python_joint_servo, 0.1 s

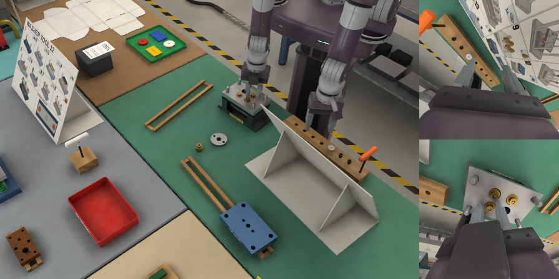R joints -21 19 59 98 0 4 1, 310 -92 957, 0 0 -100, 35 -94 0, 29. L joints 2 25 31 105 0 19 -151, 402 198 1033, 0 0 -100, 50 -86 0, 60. Torso joints 877. Base. Camera 1348 444 1974, -55 -39 -74, -58 82 0
right.servo_j([-0.371, 0.335, 1.033, 1.706, 0.003, 0.070, 0.011])
right.gripper.move(0.029)
left.servo_j([0.026, 0.441, 0.546, 1.827, 0.002, 0.323, -2.642])
left.gripper.move(0.060)
torso.move(0.877)
base.move(0.000, 0.000, 0.000)

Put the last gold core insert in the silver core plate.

right.servo_j([-0.368, 0.282, 1.010, 1.747, 0.003, 0.105, 0.012])
left.servo_j([0.027, 0.440, 0.546, 1.828, 0.003, 0.322, -2.643])
